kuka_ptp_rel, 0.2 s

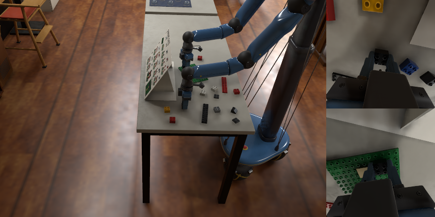R joints -16 24 65 0 -89 -6, 558 -76 31, 0 0 -100, 39 -92 0, 30. L joints 9 28 57 0 -85 -8, 588 294 22, 0 0 -100, 2 -100 0, 30. Torso joints 749. Base. Camera 777 1620 1203, -4 -74 -67, -100 2 4

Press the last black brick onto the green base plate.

R: PTP_REL {A1 0.04, A2 -0.54, A3 1.70, A4 -0.01, A5 -1.07, A6 -0.04}
R: GRIP(0.0)
L: PTP_REL {A1 -0.01, A2 -0.36, A3 0.73, A4 0.00, A5 -0.28, A6 0.01}
L: GRIP(0.4)
